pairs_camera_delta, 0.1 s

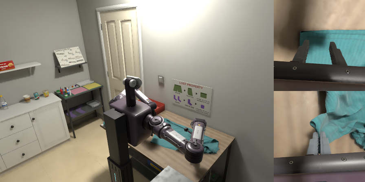R 424 442 1381, -1 77 63, 70 -45 56, 3. L 151 398 1680, 9 92 39, 49 -38 78, 44. Base. Camera 1100, -7 -92 -39

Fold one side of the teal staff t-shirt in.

R: position x=+0 y=+0 z=+0 rotation rx=+0.0 ry=+0.0 rz=+0.1 grip=-3 | L: position x=-2 y=+28 z=-23 rotation rx=-0.1 ry=-1.1 rz=+0.4 | base forward=+0 left=+0 turn_left=+0.0
